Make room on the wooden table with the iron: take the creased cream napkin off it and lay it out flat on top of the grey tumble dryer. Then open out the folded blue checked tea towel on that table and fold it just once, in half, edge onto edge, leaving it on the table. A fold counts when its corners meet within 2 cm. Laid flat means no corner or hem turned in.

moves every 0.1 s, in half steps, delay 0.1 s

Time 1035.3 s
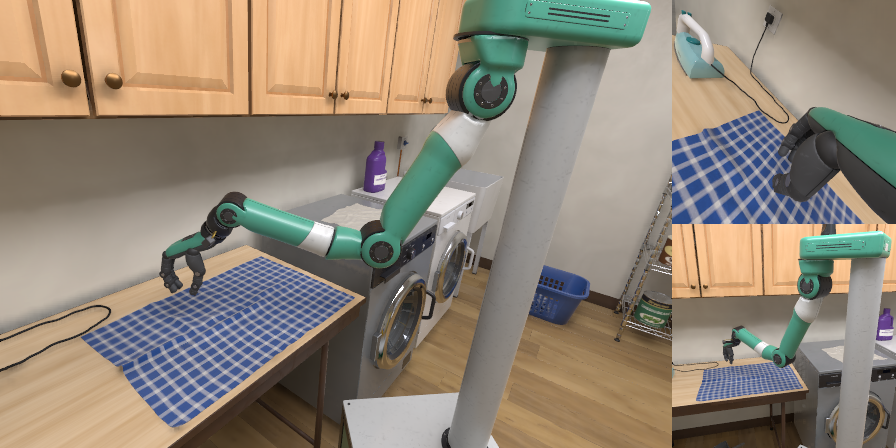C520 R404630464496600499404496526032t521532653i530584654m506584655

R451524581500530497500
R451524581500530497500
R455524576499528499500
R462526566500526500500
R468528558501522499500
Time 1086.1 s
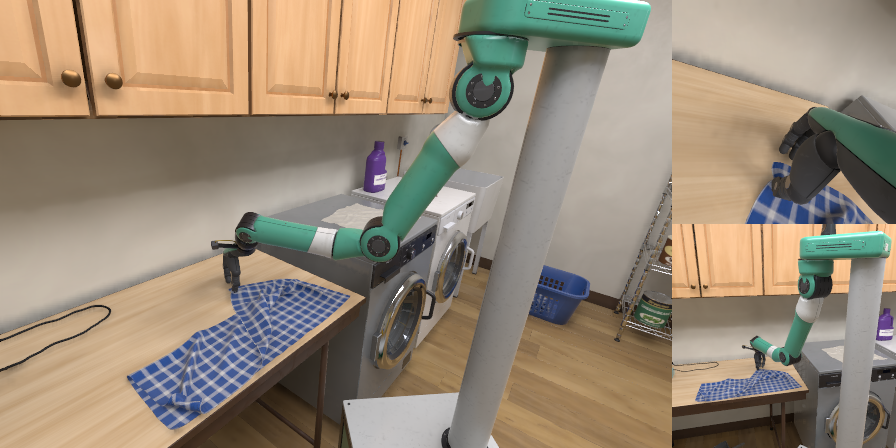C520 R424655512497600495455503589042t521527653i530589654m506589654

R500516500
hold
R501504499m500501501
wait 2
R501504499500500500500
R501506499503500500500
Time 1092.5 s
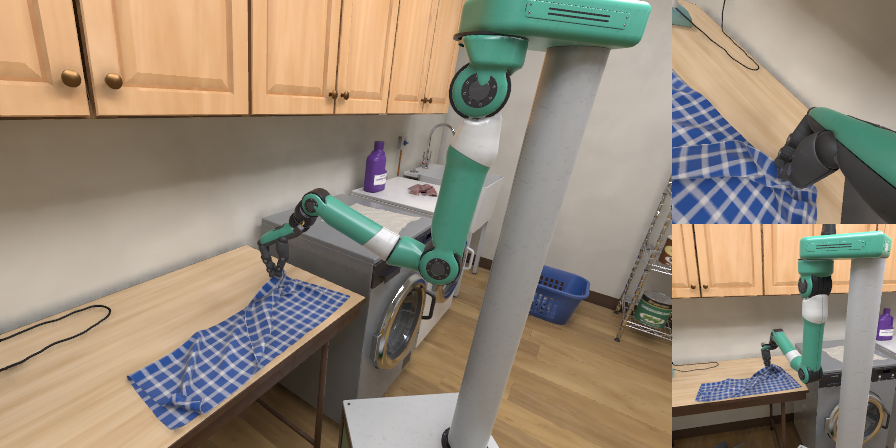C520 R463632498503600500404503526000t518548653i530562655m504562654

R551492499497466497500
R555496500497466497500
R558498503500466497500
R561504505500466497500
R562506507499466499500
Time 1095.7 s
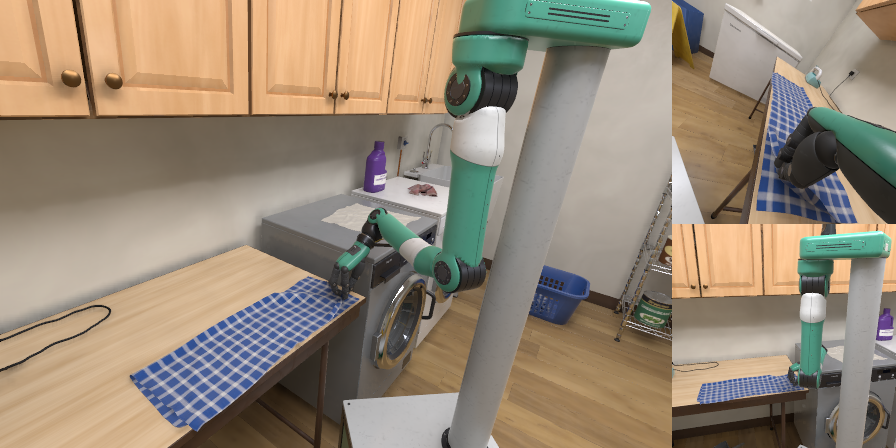C520 R517652504490599491424487437000t516549653i530560654m504563654

hold
Rt509533486i498479490
R503500503t507522491i499489495m502496497
R506500508t506501498i500508501m501510500
R507500513t505485500i499519501m501513499
R506500514t506482501i499523500m501516500
R508498515t503482501i499519499m501513501
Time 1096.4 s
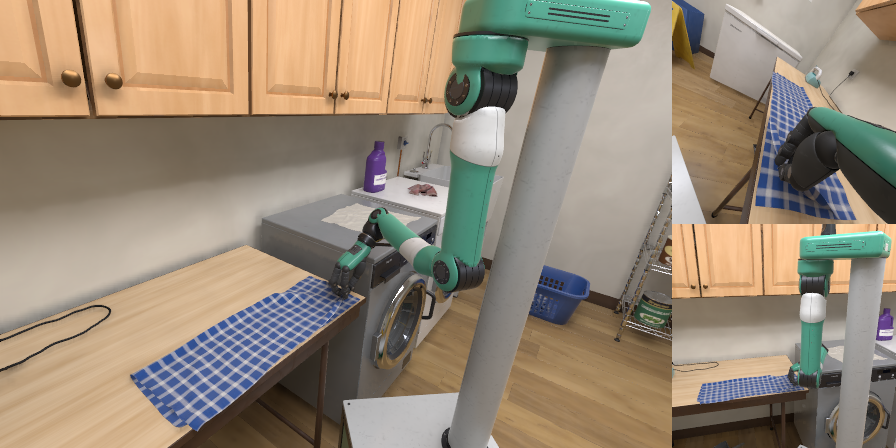C520 R518652506490599491424486437009t521543652i530572655m505574653

R509494517t501493500i500508499m500507501
R509486517t500499500i500501500
R506478517
R500462514
R493450507
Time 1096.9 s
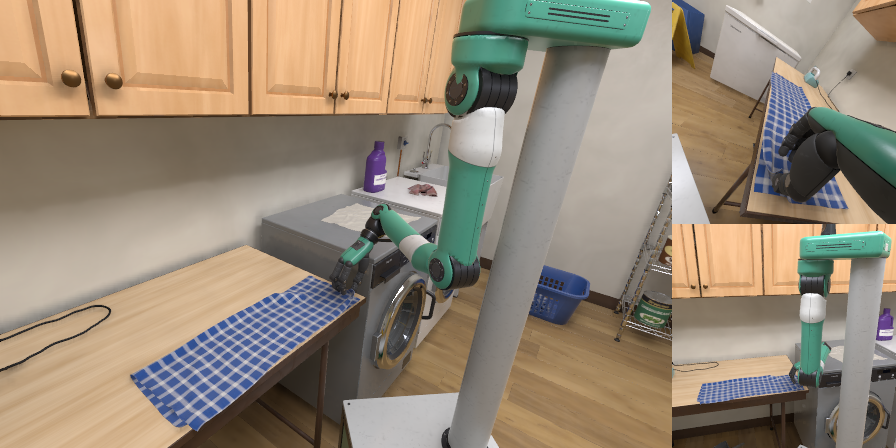C520 R520648510490599491424487437031t522532653i530584654m505583654

R484454499501498496500
R474462492505498491500
R464458485508496491500
R458452483508496491500
R463458487508496491500
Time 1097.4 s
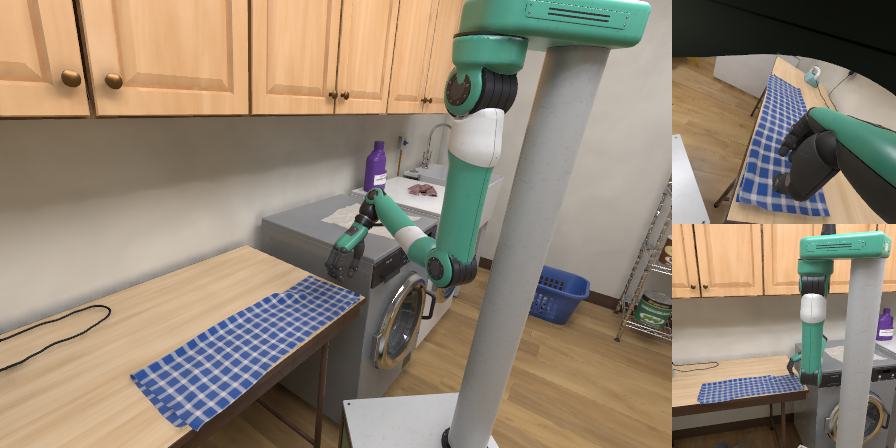C520 R513635509496600496425495434031t522532653i530583654m505583654

R473468491505496494500
R486484495
R496496499500500500500
hold
hold
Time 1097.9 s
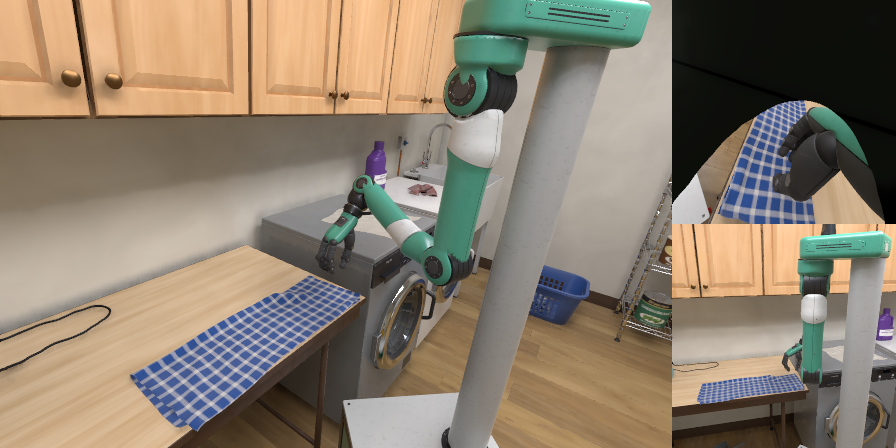C520 R509629507500600500426500433031t522532653i530583654m505583654

R483506500
R463514498
R448522497
R439526497
R435526499
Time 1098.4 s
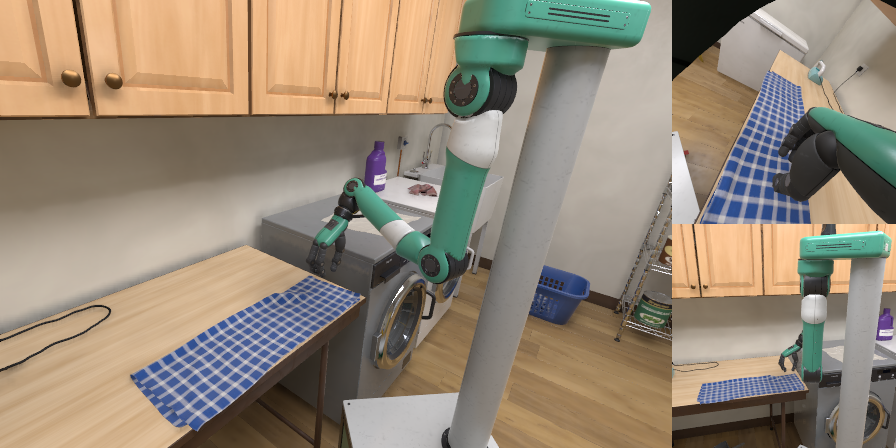C520 R498634507501600500426501433031t522532653i530583654m505583654

R436526498
R446520499500502503500
R462514500
R480508501
hold
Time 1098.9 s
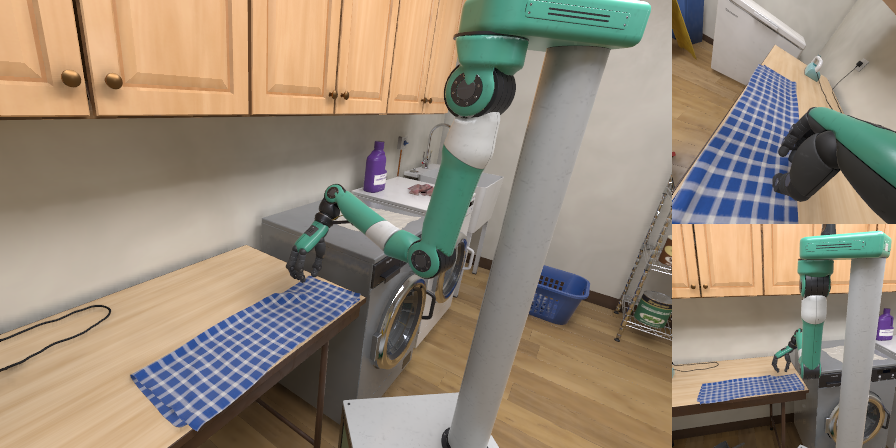C520 R485639507500600500425500433031t522532653i530583654m505583654

hold
hold
R520504499499500501500
R541510500
R558514500499500501500
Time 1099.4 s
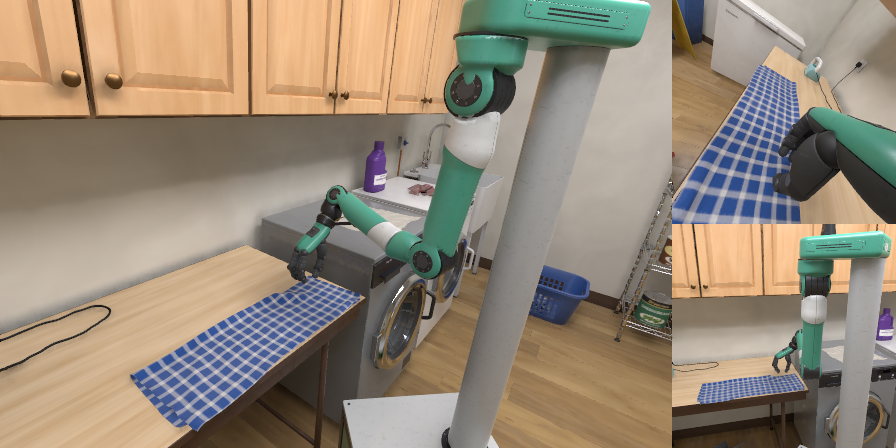C520 R490640507499600499425499433031t522532653i530583654m505583654

R568518498497500503500
R571518498496498502500
R569518499497498500500
R572518499497500500500
R569520499497500500500
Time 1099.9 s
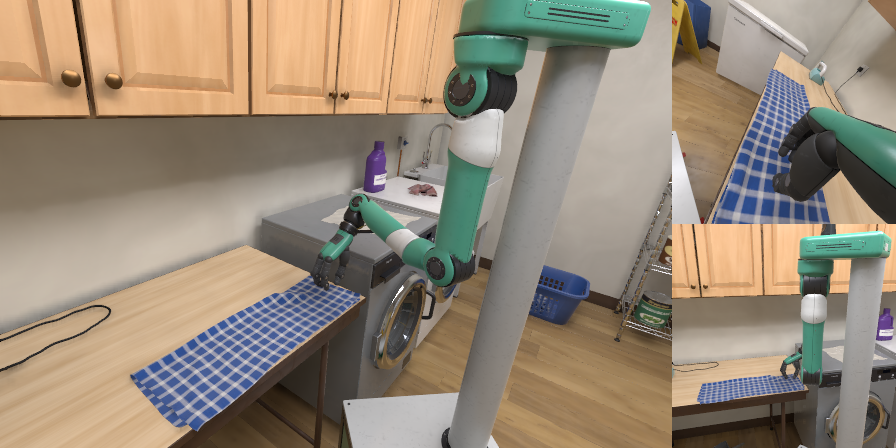C520 R509645506496600496426494433031t522532653i530583654m505583654

R558526503
R545532504500500500500
R530534506
R517532505
R509522505
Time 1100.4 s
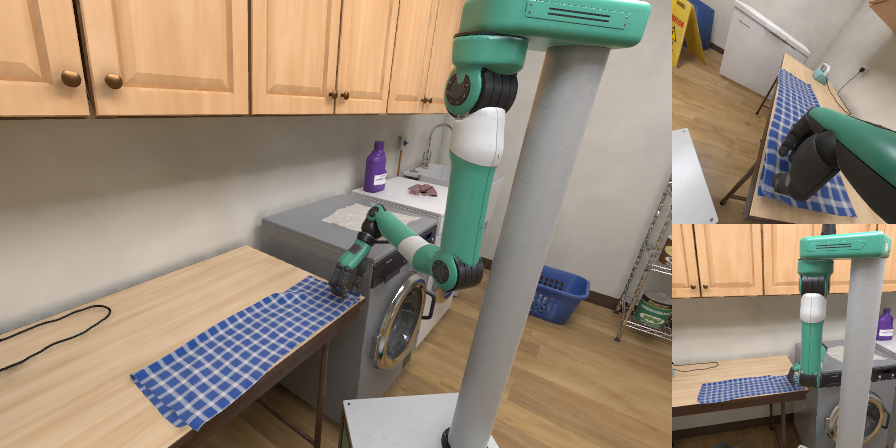C520 R520653507495600495426493433031t522532653i530583654m505583654

R506516505
R503508503
hold
hold
hold
hold
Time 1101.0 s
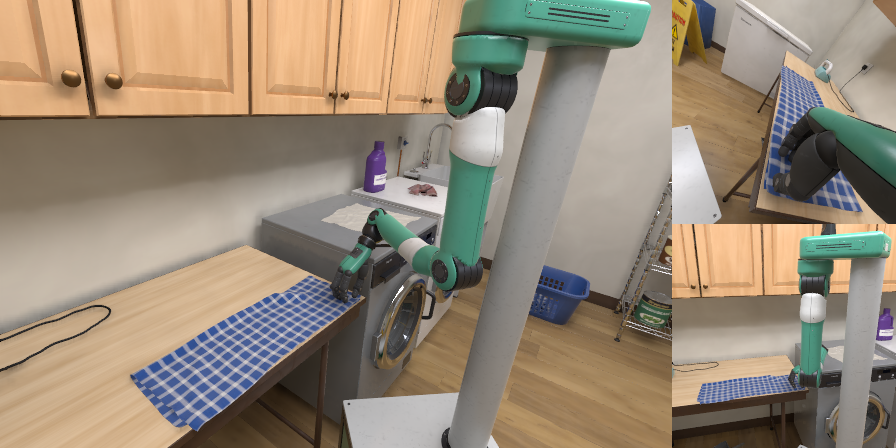C520 R521656508496600495426494433030t521533653i530583654m505583654

R500502500
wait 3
R497486500
R493470502t500500501
R479460502
R462460500
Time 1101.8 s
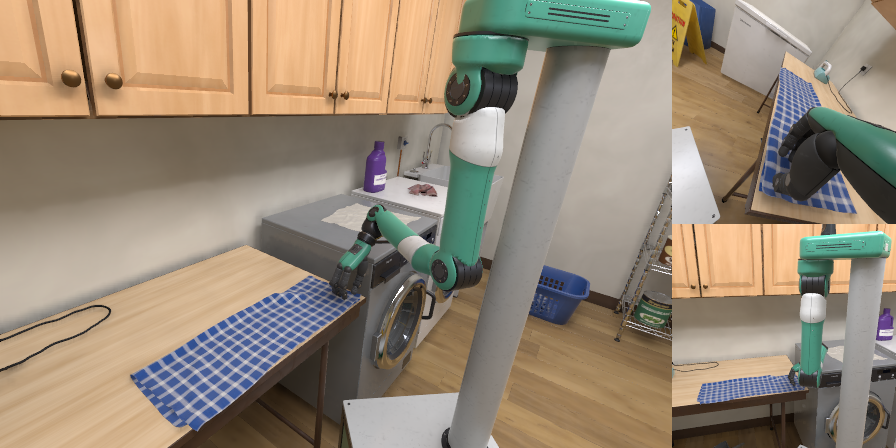C520 R519650508496600496426494433030t521533654i530583654m505583654

R445468495501500499500
R433476492503500497500t500500499
R429480494503500497500
R429480494501500499500
R429480491501500499500
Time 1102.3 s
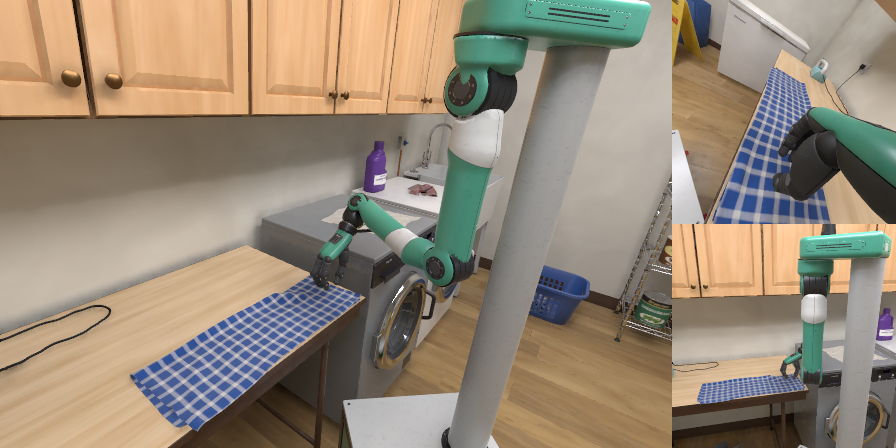C520 R501643506499600498426498433030t521533653i530583654m505583654

R433480492503500500500
R447484494
R462490497
R480494498
R496498499500500500500
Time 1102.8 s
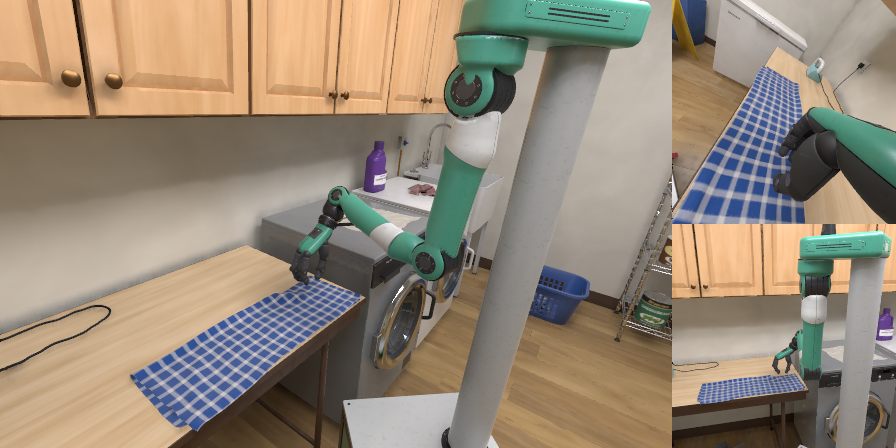C520 R488639505500600499426499433030t521533653i530583654m505583654

hold
hold
R488498486500502500500t500496500i500503500m500503500
R474496470500504500500t500492500i500508500m500508500
R459494450500508500500
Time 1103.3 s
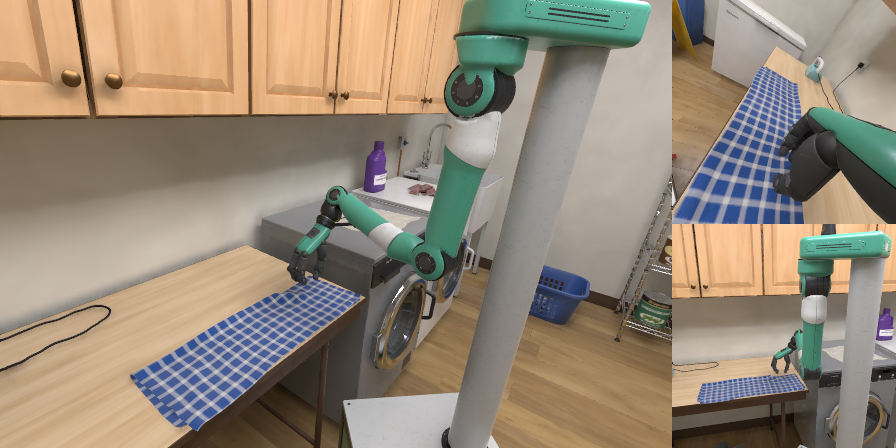C520 R486639502501600499425500434037t521529653i530587654m505587654

R446490435501510501500
R437488424500510503500
R433488420499510501500
R430486420499510501500
R430486420500512503500
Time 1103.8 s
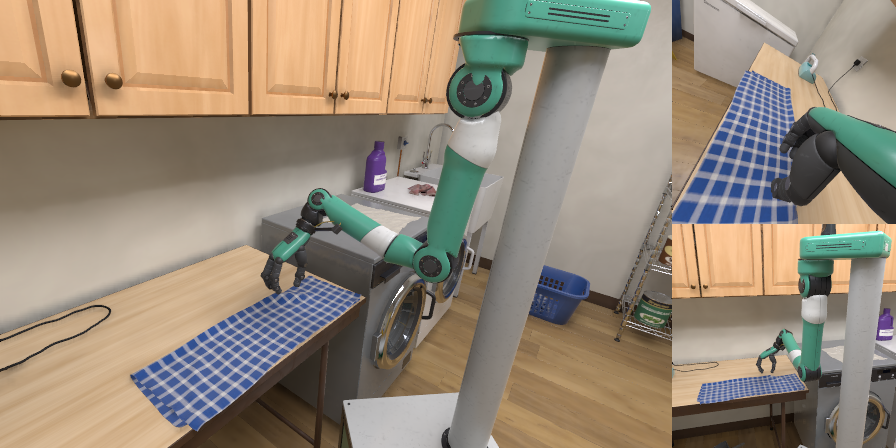C520 R468636482501600500419501442046t521525653i530591654m505591654

R433488417500512503500
R433490417499510504500
R434492418497510503500
R437496418499512501500
R440498418500512503500
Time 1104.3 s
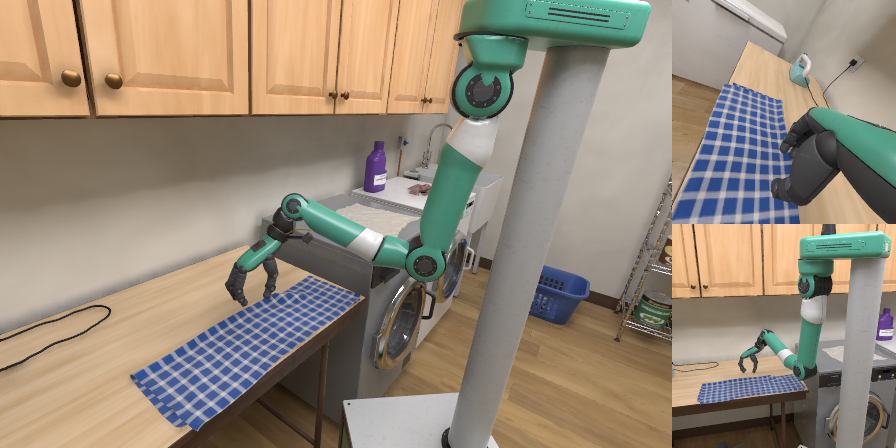C520 R449634459501600501413501451046t521525653i530591654m505591654

R442502418497512503500
R444504420497514503500
R445506421499514501500
R447506422499512501500
R447506422497512503500
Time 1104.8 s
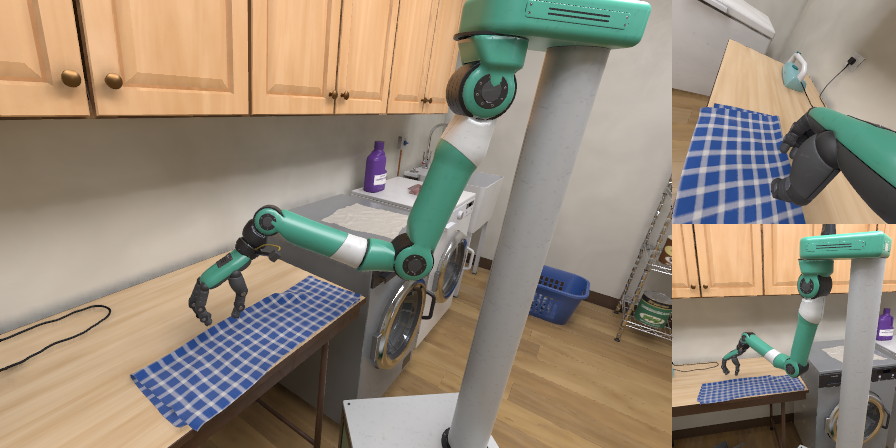C520 R434635437501600500408501462046t521525653i530591654m505591654

R448508421497514503500
R448508421499514501500
R451506424499512501500
R454506429499512501500
R463506446500508503500
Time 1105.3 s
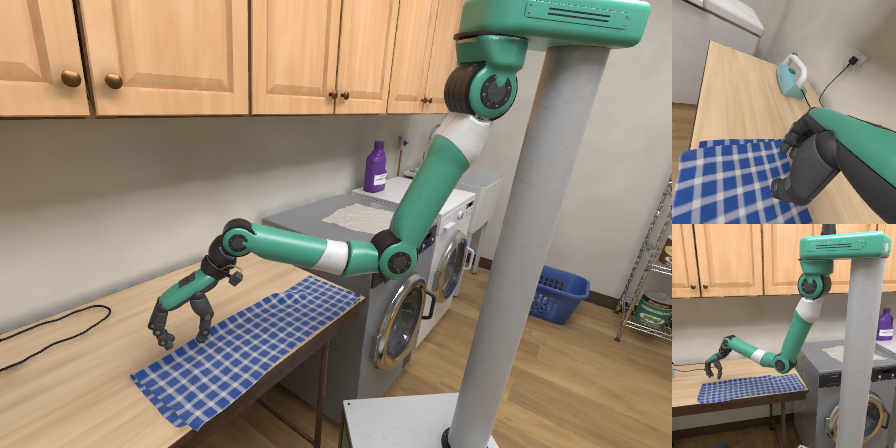C520 R420638416501600499403500474046t521525653i530591654m505591654

R475502465500506503500
R488500483
hold
hold
R506510500501510499500
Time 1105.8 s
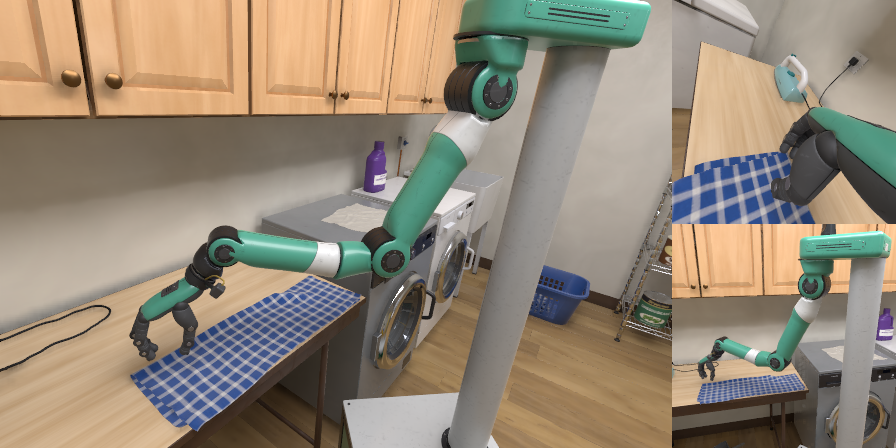C520 R416638411500600499403499476046t521525653i530591654m505591654

R510520498501520496500
R515526495503528494500
R517528497504532496500
R518528498505532494500
R518528498505530494500
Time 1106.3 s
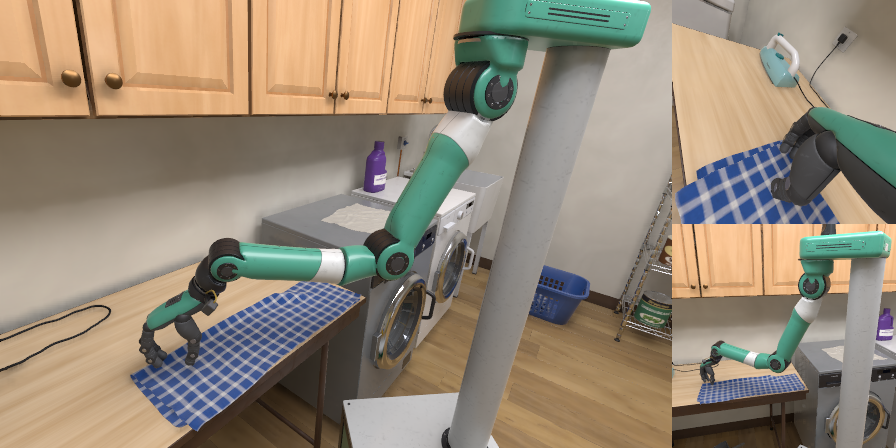C520 R421645411505600501400505503046t521525653i530591654m505591654

R517526497504528496500
R513524498504524496500
R506520497503514497500
R499518499
R496518502
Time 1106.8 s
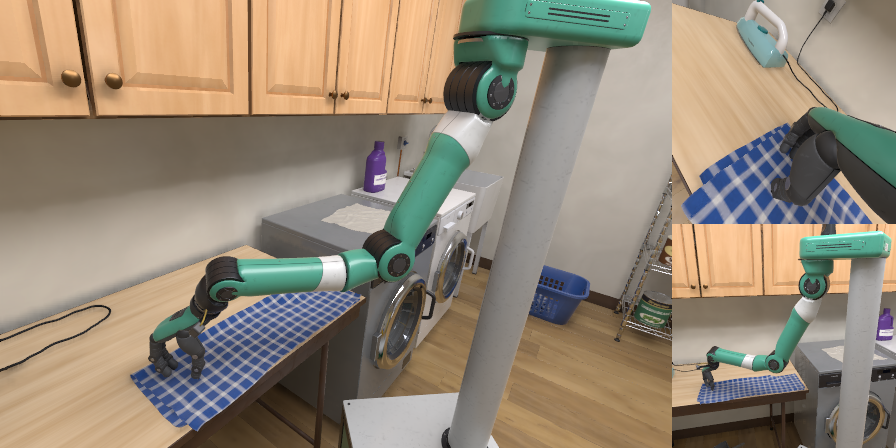C520 R423652410508600503402508520046t521525653i530591654m505591654

R496518502500500500500
hold
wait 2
R500500500
R497500500
R489500503
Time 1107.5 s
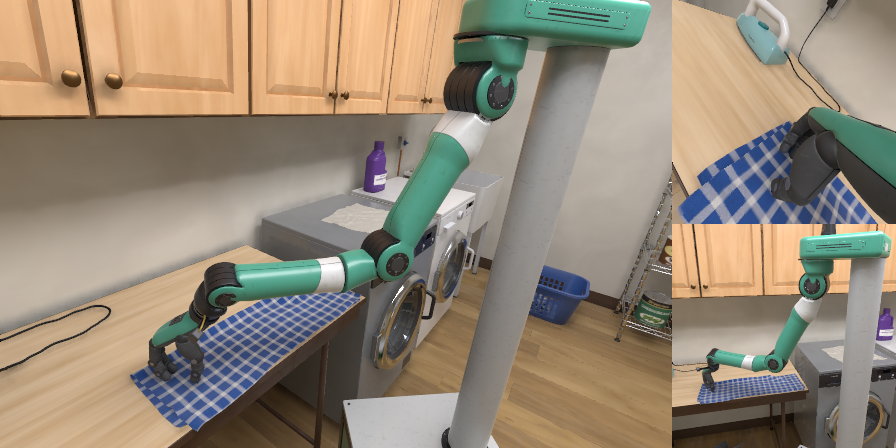C520 R423654410508600503402508520046t521525653i530591654m505591654

R479500505
R473500505
R473498505
R473498505
R473498505
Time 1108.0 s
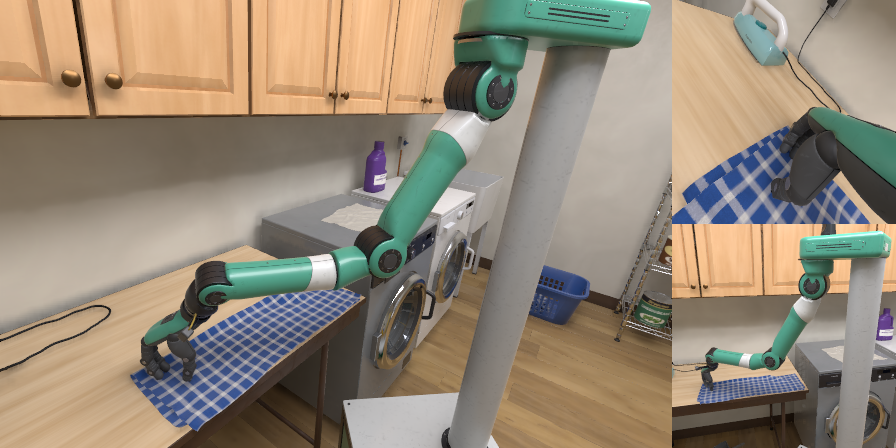C520 R416654412508600503402508521046t521525653i530591654m505591654

R473500505
R473500505
R473500505
R473498505
R473500505
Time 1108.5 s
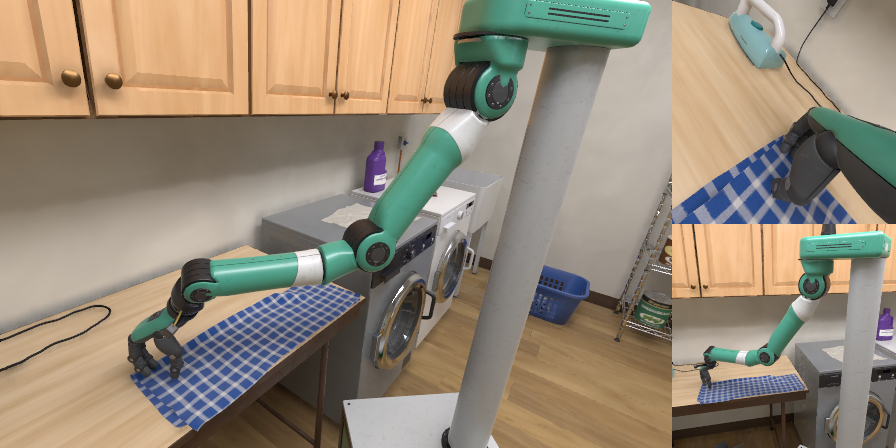C520 R409654413509600503402508520046t521525653i530591654m505591654

R473498505
R473498505
R473500505
R475500506
R479500505
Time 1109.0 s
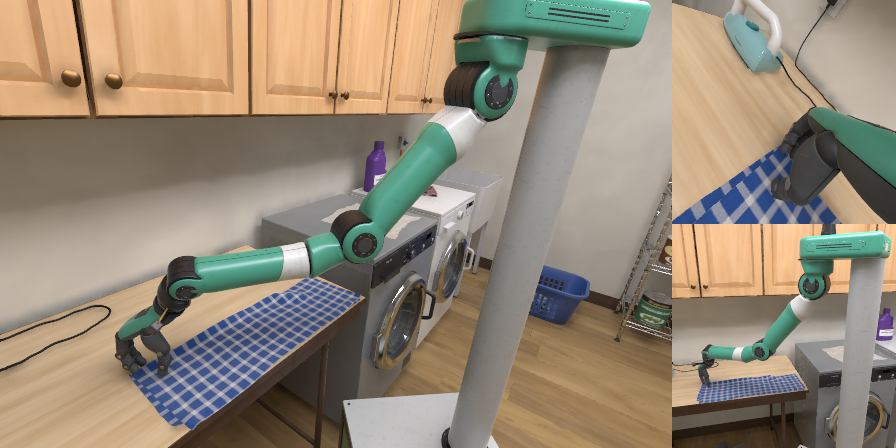C520 R401654415509600503402508520046t521525653i530591654m505591654

R486498500
hold
hold
hold
R500482500t500497500i500503500m500503500
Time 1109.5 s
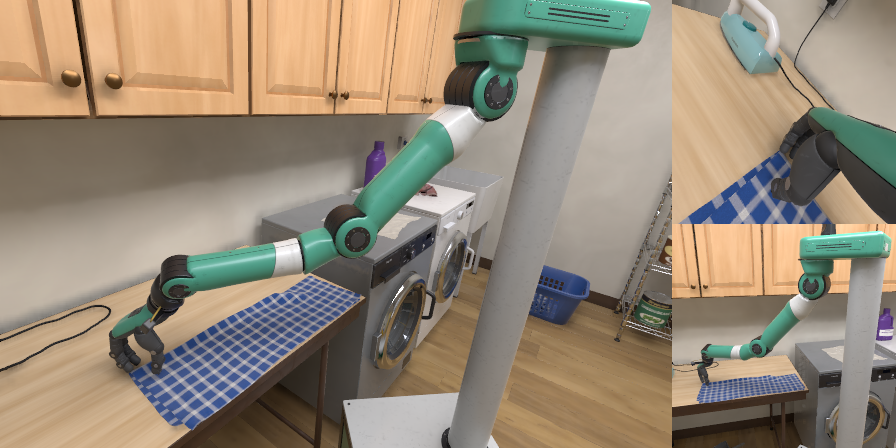C520 R399654415508600503402508520046t521525653i530591654m505591654

R500466500t500491500i500508500m500509500
R505460494500502500500t500486500i500513500m500514500
R511466488500508500500t500483500i500517500m500517500
R512476484500518503500
R514490483500528506500
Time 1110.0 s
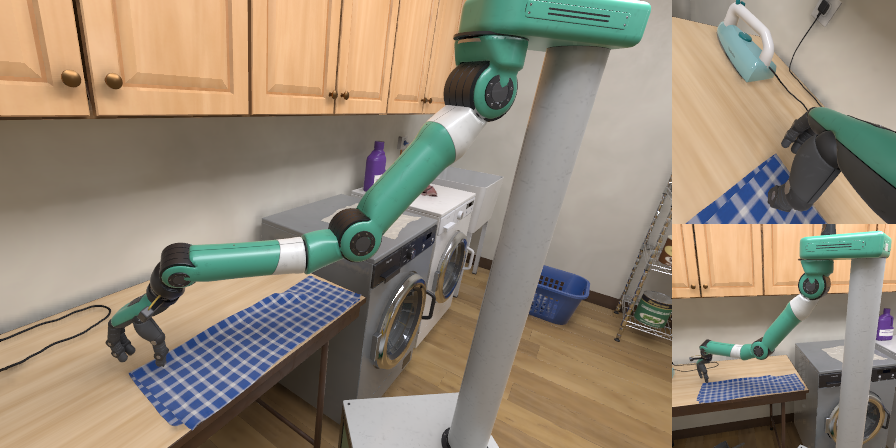C520 R401645413507600502404506527082t521507653i530610655m505610654

R518498478502532507500
R522502474502534507500
R523502472500534506500
R522502474502532504500
R518502478503532506500
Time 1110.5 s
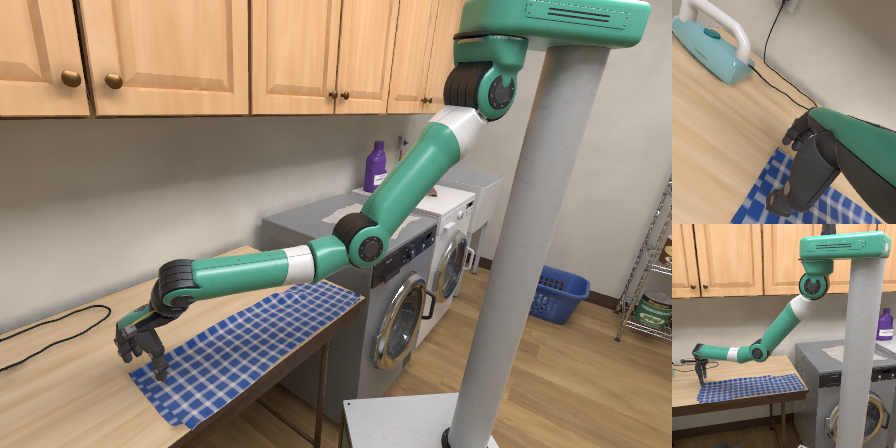C520 R406645406501600501418500557086t521505653i530611655m505611654

R516506480502530507500
R518512481500520503500
R516518483500510500500
R514520485500504500500
R512520490
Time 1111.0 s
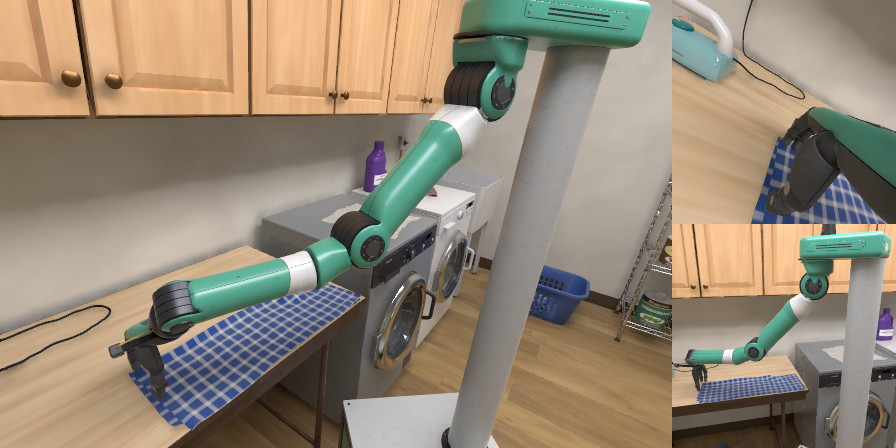C520 R410649401498600502428497570086t521505653i530611655m505611654

R507512496
hold
hold
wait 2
R508504491
R518510484500500503500
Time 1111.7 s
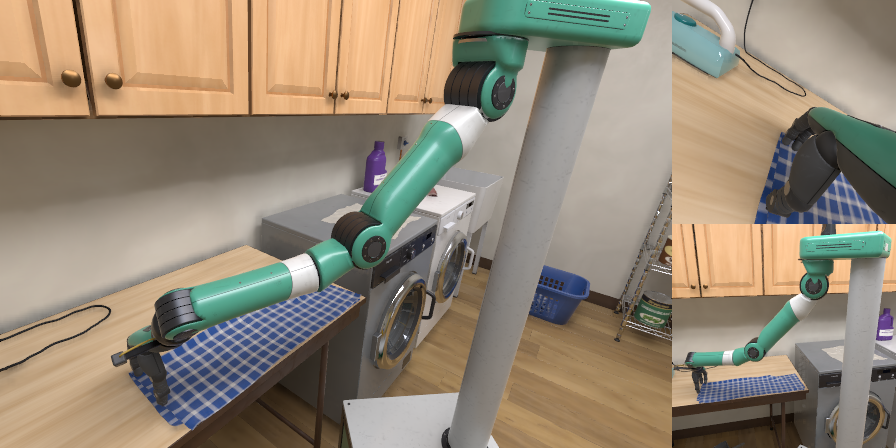C520 R411651400498600502428497570086t521505653i530611655m505611654

R521516481
R517516485
R510516493
R506514497
hold
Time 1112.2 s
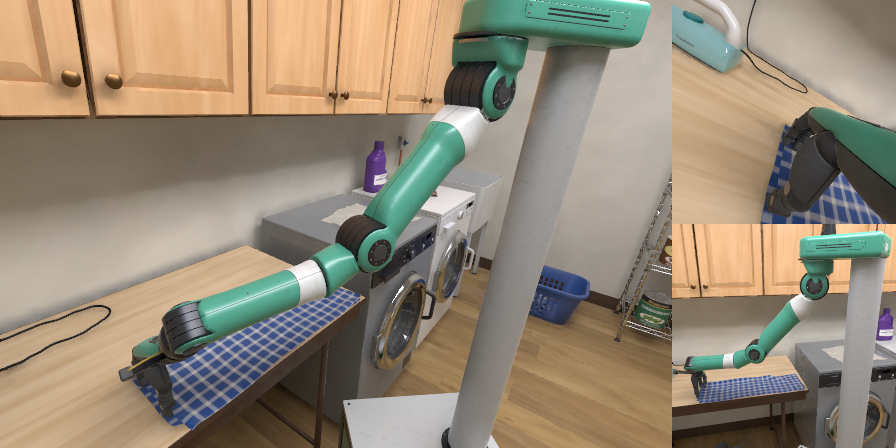C520 R415655396497600502428496570086t521505653i530611655m505611654

hold
hold
hold
R500502500
R500504500
R500504500
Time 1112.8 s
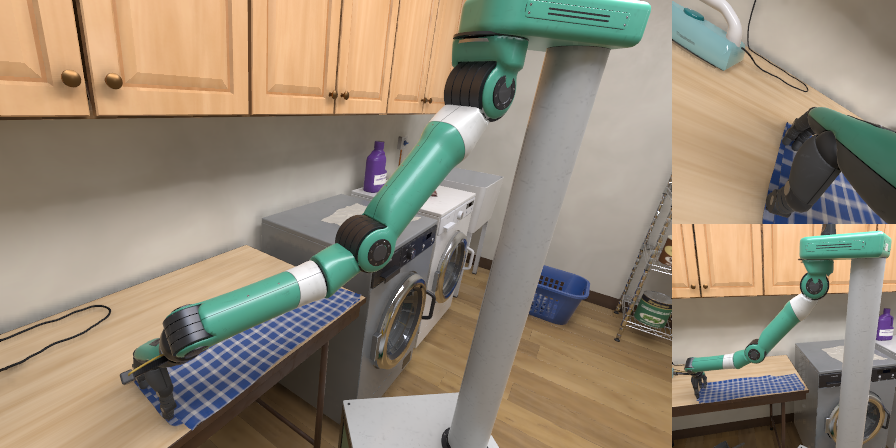C520 R416656396497600502428497570086t521505653i530611655m505611654

R500504500
hold
R500504500
hold
Rt501499501
hold
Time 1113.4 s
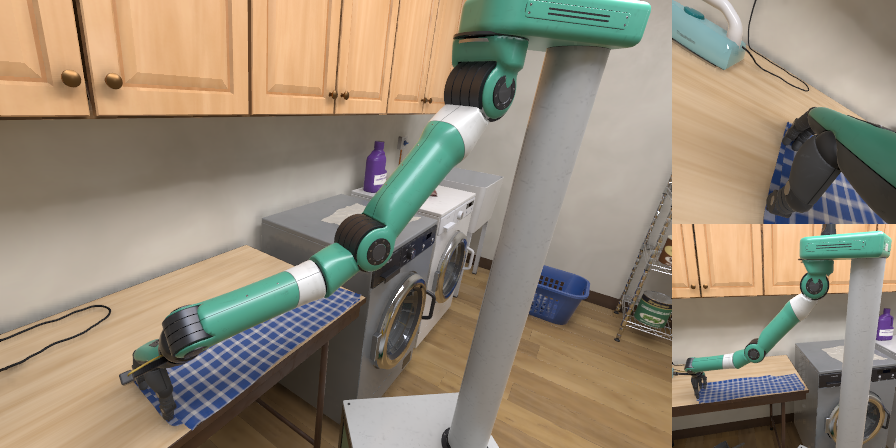C520 R415656396497600501428497569086t520505653i530611655m505611654

hold
R501506501t502499500
Rt502492500i500506500m500506500
R499504501501498501500t502485499i500511500m500512500
R496504504503496503500t502480497i500511500m500515500
R496504504t502483496
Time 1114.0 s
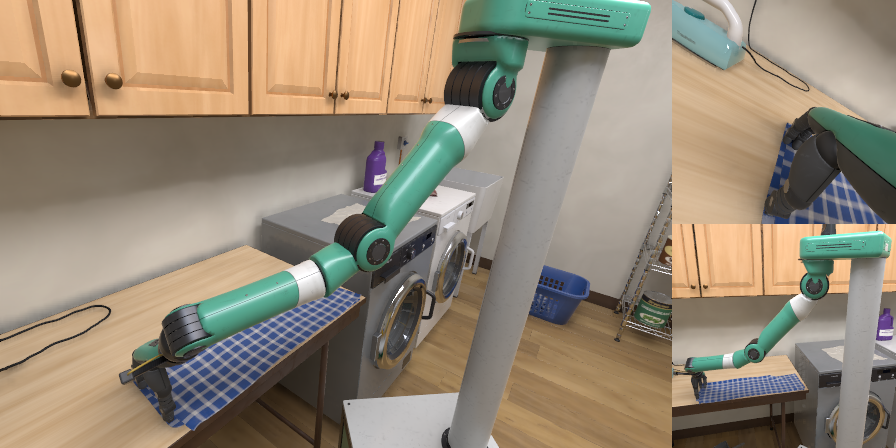C520 R415656396497600501427497569105t522495653i530620655m505620655

R494504503500498500500t501489496i500504500
R494504503500496500500t501496498i500504500
R494502503t501500499m501501500
R494504503500498500500t499505502
R493504504500496500500t499506503
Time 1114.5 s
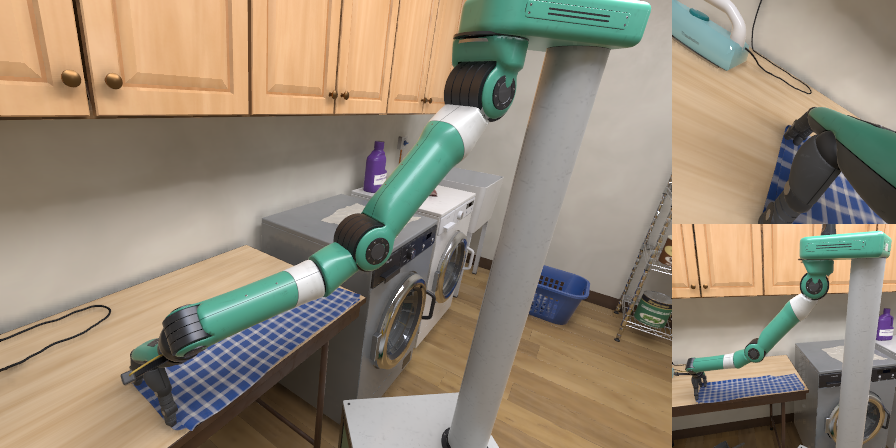C520 R414657397497600502426496567119t523482649i530628654m505627654

R493502504t498508503
R495504506499496499500t499510503
R496504504t499511503
R497504503t499510502
hold
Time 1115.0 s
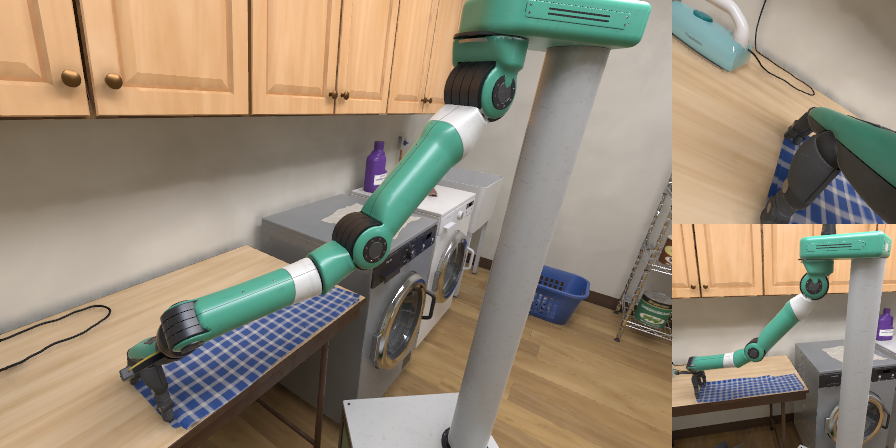C520 R412657398498600501424498565118t521489652i530627654m506627654

Rt500508501
Rt501506501
Rt501504501
Rt501501500
hold
R503506500503500503500t501498499i500502499m500503500
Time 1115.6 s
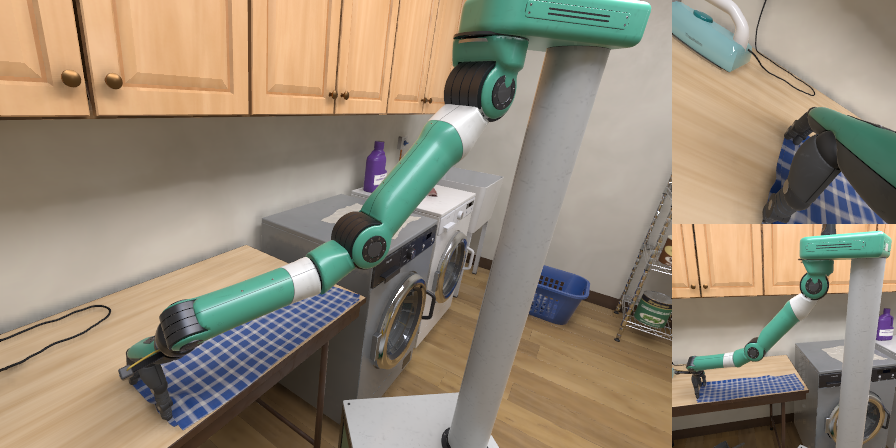C520 R412657398498600501424498565114t521493653i530628654m506627654

R504504498503498506500m500504500
R506504500t502499500
R507506498503500503500t502499500m500501500
R506506497
R506506497
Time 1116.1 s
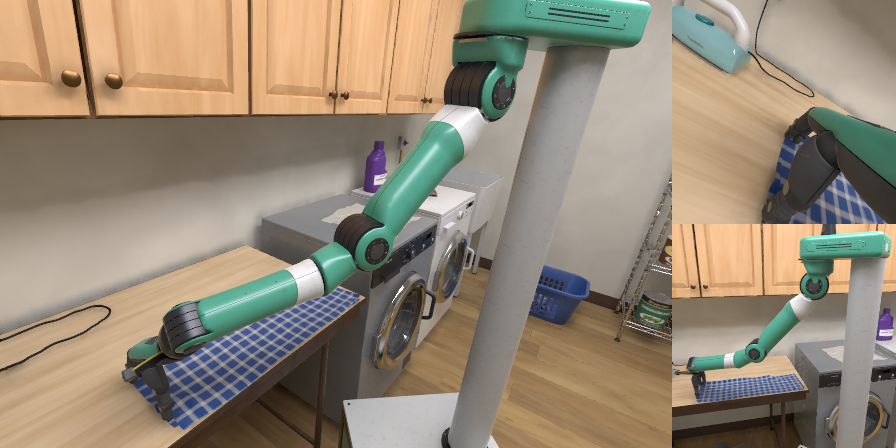C520 R412656398496600502423496564117t522492652i530629653m506631655

R506506497
hold
Rt502499500
hold
hold
hold
hold
hold
hold
hold
hold
hold
Rt501499500
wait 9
R503506500503500503500
R503504500504500504500
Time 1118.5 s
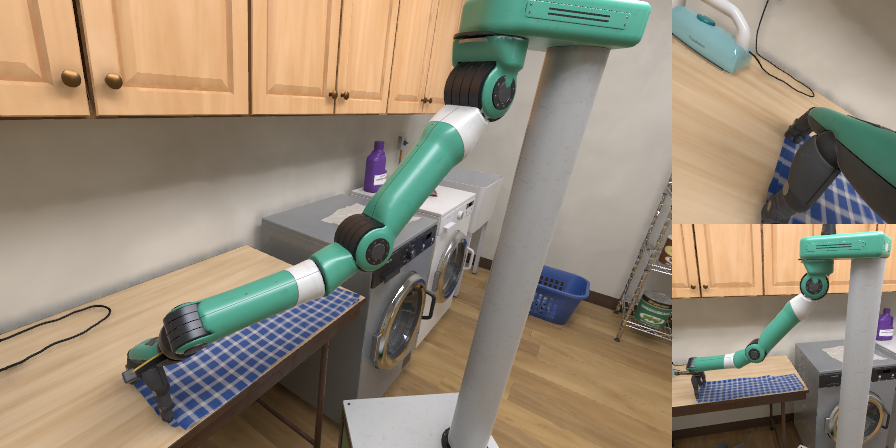C520 R413656397496600502423495564118t522492652i530629653m506631655

R504502498507500507500
R506500497509498508500
R506500497507498507500
hold
hold
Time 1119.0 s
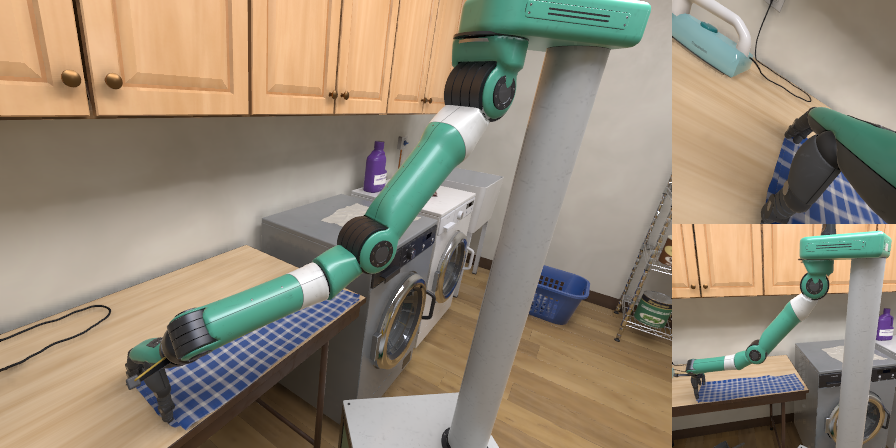C520 R413655397491599506423490563117t523492652i530629653m506631655

R503504500t500499499
hold
hold
hold
Rt500501501i500498501
Ri500493502m500484501
